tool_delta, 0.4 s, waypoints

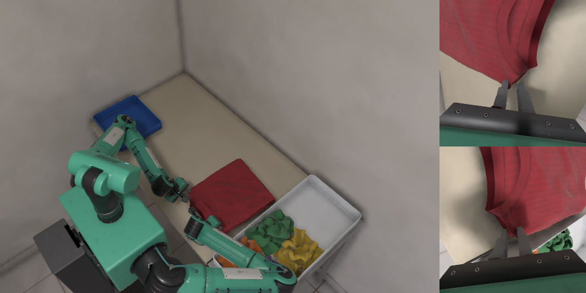R -12 1468 682, 41 85 35, 65 -53 54, 18. L -158 1467 868, 40 85 34, -65 53 -55, 18. Base. Camera 1543, 0 79 61, 100 0 0

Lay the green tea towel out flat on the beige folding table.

R501490485506499500500 L498509486493500500500 B500500500
